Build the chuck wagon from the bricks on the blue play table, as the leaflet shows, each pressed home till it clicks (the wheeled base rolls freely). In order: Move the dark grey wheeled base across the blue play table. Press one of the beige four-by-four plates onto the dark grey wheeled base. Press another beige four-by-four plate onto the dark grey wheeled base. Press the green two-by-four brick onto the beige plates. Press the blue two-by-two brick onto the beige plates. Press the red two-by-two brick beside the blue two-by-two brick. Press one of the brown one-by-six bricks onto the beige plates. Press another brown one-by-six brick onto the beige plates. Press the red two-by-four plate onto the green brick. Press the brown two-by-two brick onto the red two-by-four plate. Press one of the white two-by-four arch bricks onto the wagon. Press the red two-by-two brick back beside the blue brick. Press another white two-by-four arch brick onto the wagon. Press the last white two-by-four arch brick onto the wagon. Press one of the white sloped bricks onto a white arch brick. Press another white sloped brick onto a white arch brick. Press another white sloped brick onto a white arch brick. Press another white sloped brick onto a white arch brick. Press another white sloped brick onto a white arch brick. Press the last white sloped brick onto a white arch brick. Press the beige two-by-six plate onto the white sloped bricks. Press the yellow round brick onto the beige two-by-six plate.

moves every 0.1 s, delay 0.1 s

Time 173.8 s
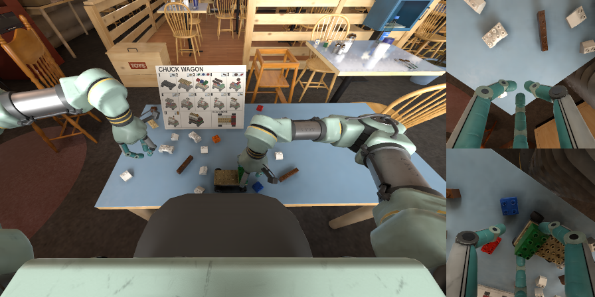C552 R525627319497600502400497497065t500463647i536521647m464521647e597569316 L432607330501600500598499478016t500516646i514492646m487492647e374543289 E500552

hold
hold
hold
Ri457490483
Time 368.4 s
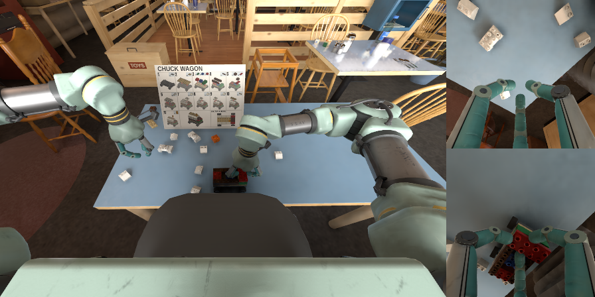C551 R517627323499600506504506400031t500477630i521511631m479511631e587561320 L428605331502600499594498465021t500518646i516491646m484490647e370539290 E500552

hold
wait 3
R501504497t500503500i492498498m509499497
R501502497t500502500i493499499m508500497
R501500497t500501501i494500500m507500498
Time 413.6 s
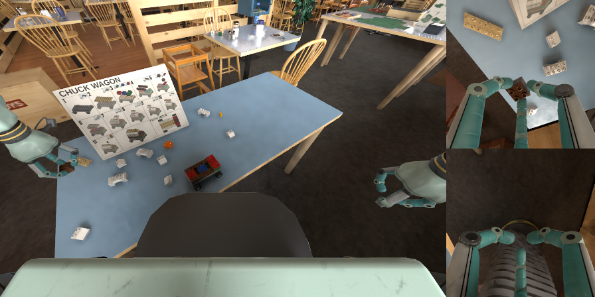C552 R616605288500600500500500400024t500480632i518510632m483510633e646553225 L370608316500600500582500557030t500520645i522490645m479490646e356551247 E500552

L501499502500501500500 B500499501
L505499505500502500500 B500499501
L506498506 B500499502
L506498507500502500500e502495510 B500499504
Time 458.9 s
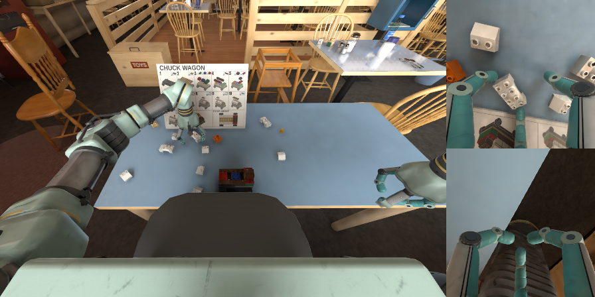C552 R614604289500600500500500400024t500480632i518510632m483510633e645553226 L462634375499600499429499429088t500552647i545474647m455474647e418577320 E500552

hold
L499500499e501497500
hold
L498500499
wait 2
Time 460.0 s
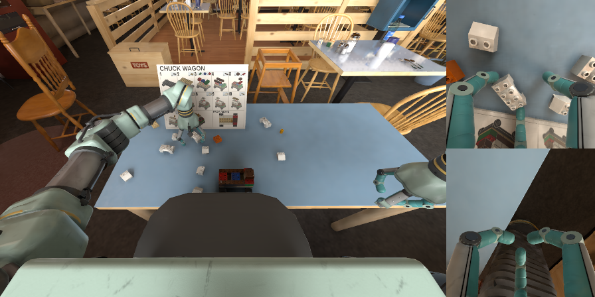C552 R614605289500600500500500400024t500480632i518510632m483510633e645553226 L462635375499600499429499429079t500547647i541476647m459476647e418577320 E500552

Lt500496498i492504498m508504498
Lt500488496i480510494m520510494
Lt500479493i469516488m531516488
Lt500481494i468515488m532515488
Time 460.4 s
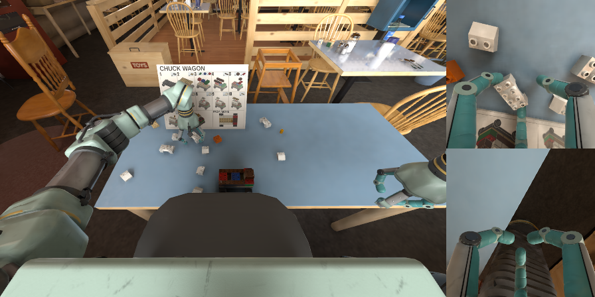C552 R614605289500600500500500400024t500480632i518510632m483510633e645553226 L462635375499600499429499430063t500536645i537482646m463482646e418577320 E500552

Lt500493498i473509491m527509491
Lt500516506i496492502m505492502
Li495490502m505490502
Li494490502m506490502
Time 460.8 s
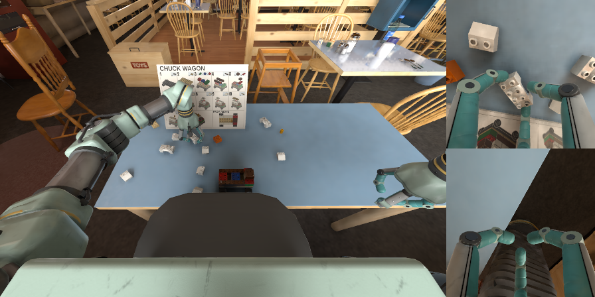C552 R614605289500600500500500400024t500480632i518510632m483510633e645553226 L462635375499600499429499429052t500524642i537489645m463489645e418577320 E500552

Li492495500m508495500
Li491497499m510497499
Li490499499m511499499
Li488500498
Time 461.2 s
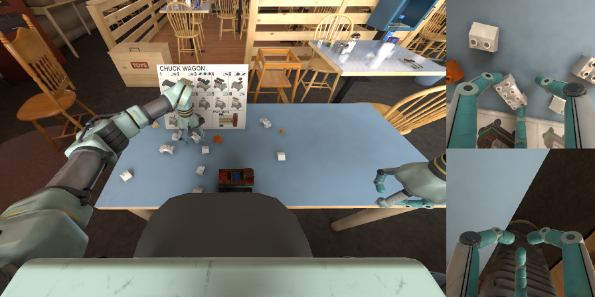C552 R614605289500600500500500400024t500480632i518510632m483510633e645553226 L462635375499600499429499430066t500537646i538478648m463479648e418577320 E500552

Li487501498m512501498
L500498499i486502498m513502498
L499493499i485503497m514503497
L499485499i484504497m515503497
L499473499500503500500m516504497
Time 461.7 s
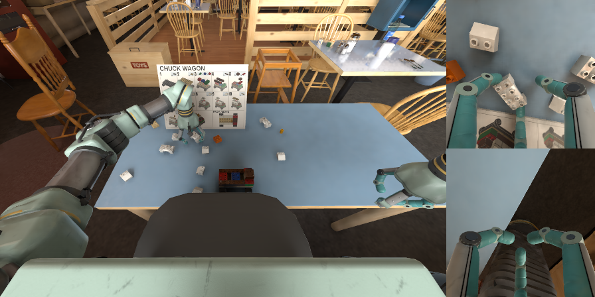C552 R614605289500600500500500400024t500480632i518510632m483510633e645553226 L462634375499600499429499430066t500537646i537478648m463478648e418577320 E500552

L500462498500506500500i483505496m517504496
L503454494500510500500i482505496m518505496
L508452489500512500500i481505496m519505496
L517461478500514500500i480505495m519505495
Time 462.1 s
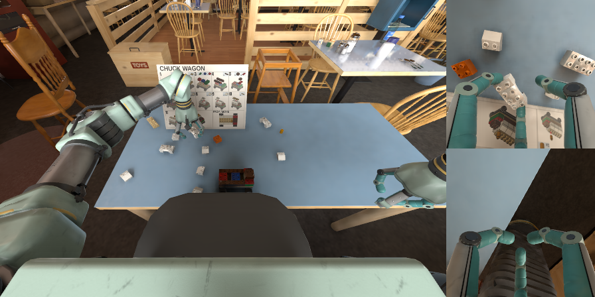C552 R614605289500600500500500400024t500480632i518510632m483510633e645553226 L463623374499600500425499434065t500537646i537480647m463480647e416570321 E500552

L525473468500515500500i479505495m520505495
L531486460500516500500i478505495m521505495
L534494456500516500500i477505495m522504495
L535498455500515500500i476505494m523504494
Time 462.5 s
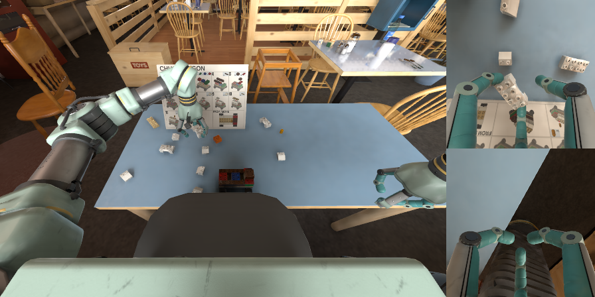C552 R614605289500600500500500400024t500480632i518510632m483510633e645553226 L471615365499600500415499448064t500537646i537481647m463481647e415565322 E500552

L536499454499515499500i476505494m524504494
L536499455499515499500i475505494m525504494
L536499455499516499500i474505493
L535499455500516500500i473505493m526504493
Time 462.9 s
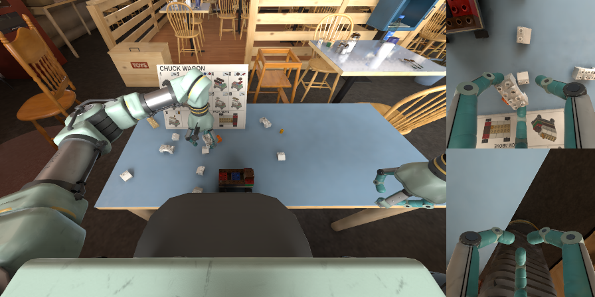C552 R614605289500600500500500400024t500480632i518510632m483510633e645553226 L482615351499600500407500462064t500537646i537481647m463481647e418566323 E500552

L535499455500516500500m527504493
L536498455500515500500i472505492m528504492
L537498454499515500500i471505492m529505492
L537498454499515500500
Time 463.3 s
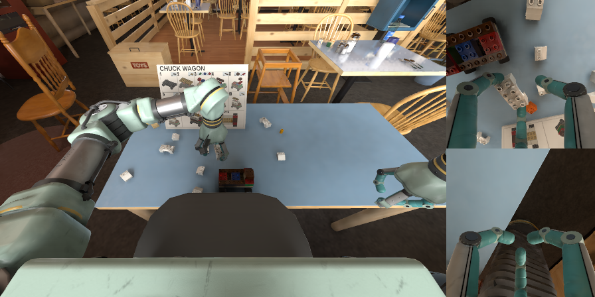C552 R614605289500600500500500400024t500480632i518510632m483510633e645553226 L493615337499600500402499478064t500537646i537481647m463481647e424567325 E500552

L537499455500515500500i470505491m530505491
L534501457500514499500i469505491m531505491
L531503460500512499500i468506490m532505490
L523507469m533505490
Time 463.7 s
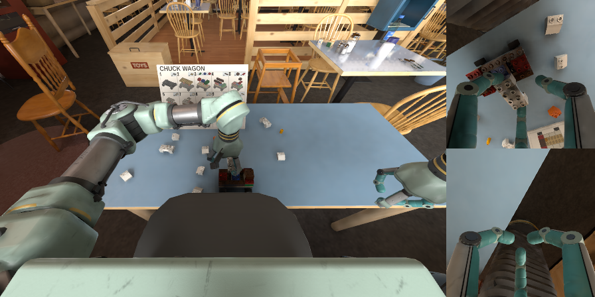C551 R613604289500600500500500400024t500480632i518510632m483510633e644552226 L504614323499600500400499494064t500537646i536481647m463481647e434568325 E500552

L515509479500505500500i467506490
L507508489i466506489m534505489
L503505495500501500500m535505489
Li465506488m536505488
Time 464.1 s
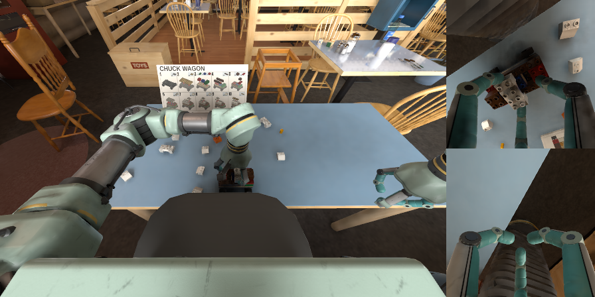C551 R613604289500600500500500400024t500480632i518510632m483510633e644552226 L509617317499600500400499500063t500537646i536481647m463481647e440570325 E500552

Li464506488
L499499499m537506488
Li463506487m538506487
hold
L499499500500500499500i462506486m539506486
L500500500500499498500i461506486m540506486
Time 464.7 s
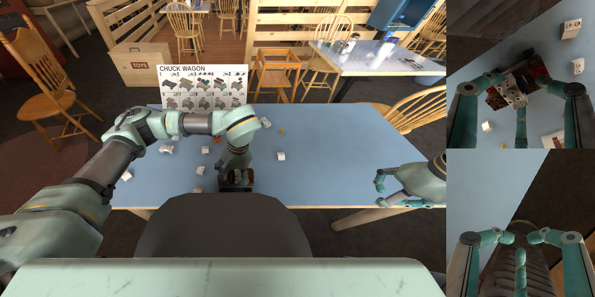C551 R613604289500600500500500400024t500480632i518510632m483510633e644552226 L509617316499600500400499500063t500537646i536481647m463481647e441571325 E500552

L501501500m540506485
L502501500500499498500i460507485m541506485
L501501500500499498500m542506484
L501501500500499497500i459507484
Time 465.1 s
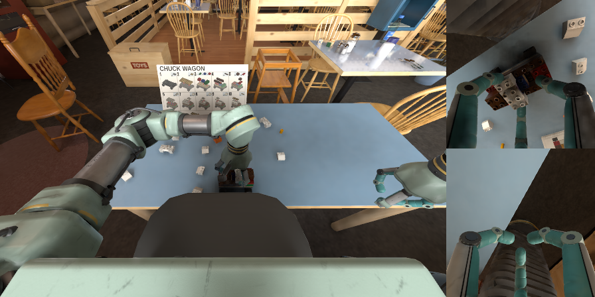C551 R613604289500600500500500400024t500480632i518510632m483510633e644552226 L510618317501600500400501499063t500537646i536481647m464481647e440572325 E500552

Li458507484m543507484
Li457507483m543507483
Lm544507483
Li456507482m544507482
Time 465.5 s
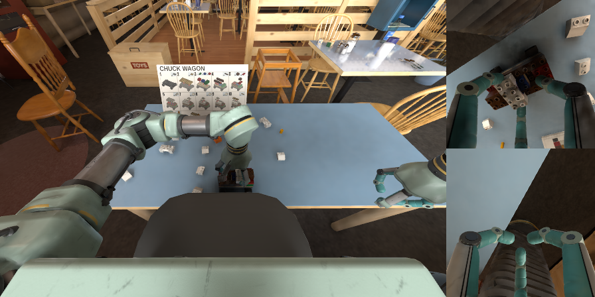C551 R613604289500600500500500400024t500480632i518510632m483510633e644552226 L510618317503600500400503498063t500537646i536481647m464481647e440573325 E500552

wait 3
Lm545506482
L500499500i456506482
Li455506482
L500500500
hold
hold
Li455505481m545506481
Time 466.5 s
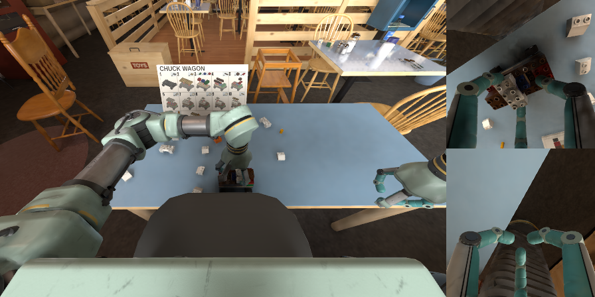C551 R613604289500600500500500400024t500480632i518510632m483510633e644552226 L510619317503600500400503498063t500537646i536481647m464480647e440573325 E500552

L499500498
Lm545505481
hold
L499500499
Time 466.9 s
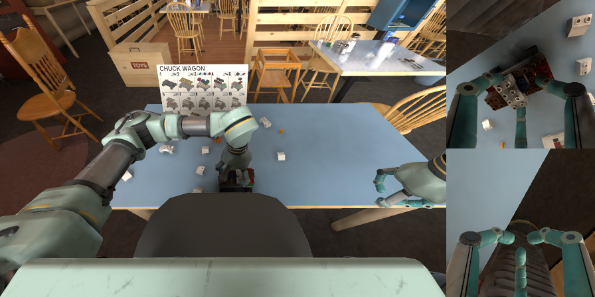C551 R613604289500600500500500400024t500480632i518510632m483510633e644552226 L510619317504600500400504498064t500537646i536480647m464480647e440574324 E500552

Li454505481
L499500499
L498500499m546505481
hold
Li454505481
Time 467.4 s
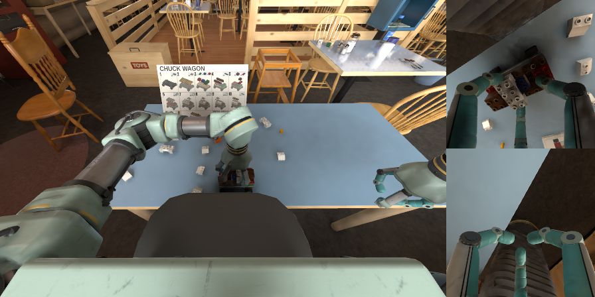C551 R613604289500600500500500400024t500480632i518510632m483510633e644552226 L510619317504600500400504498064t500537646i536480647m464480647e440574324 E500552

L499501500
hold
hold
L499499499i454504481
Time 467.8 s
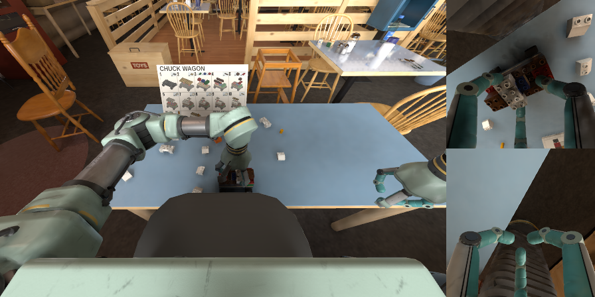C551 R613604289500600500500500400024t500480632i518510632m483510633e644552226 L510619317504600500400504498064t500537646i536480647m464479647e439574324 E500552

hold
hold
hold
hold
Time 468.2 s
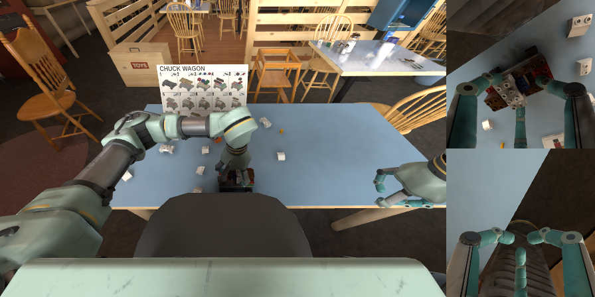C551 R613604289500600500500500400024t500480632i518510632m483510633e644552226 L510619317504600500400504498064t500537646i536479647m464479647e439574324 E500552

hold
L499500499
L499501499
L499503499
L499504500
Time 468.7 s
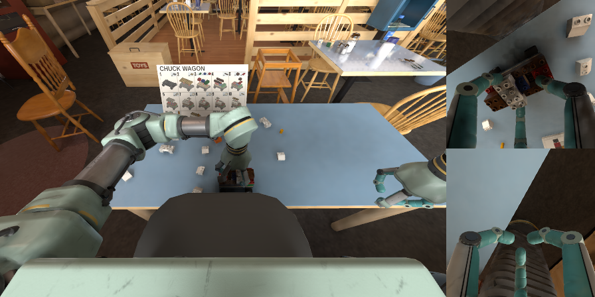C551 R613604289500600500500500400024t500480632i518510632m483510633e644552226 L510619317504600500400504498064t500537646i536479647m464479647e439574324 E500552

L499505499
L499506499
L499507499500500501500i453505481
L499507499
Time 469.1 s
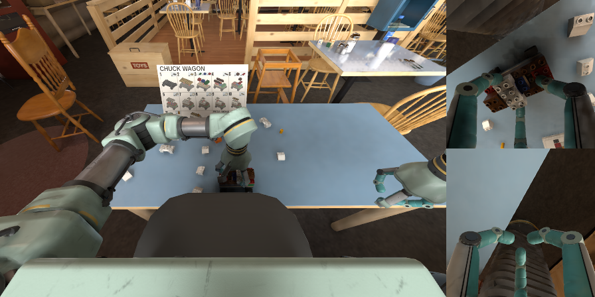C551 R613604289500600500500500400024t500480632i518510632m483510633e644552226 L510620317504600500400504498065t500537647i536479647m464479647e439574325 E500552

L499507499
hold
L499508499
L499509499
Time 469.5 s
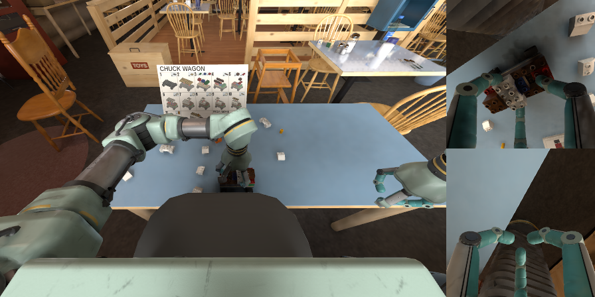C551 R613604289500600500500500400024t500480632i518510632m483510633e644552226 L511620317504600500400504499065t500537647i536478647m464478647e439575325 E500552

L498510499t500499500m545507481
L498511499i454506481
Lm545508482
hold
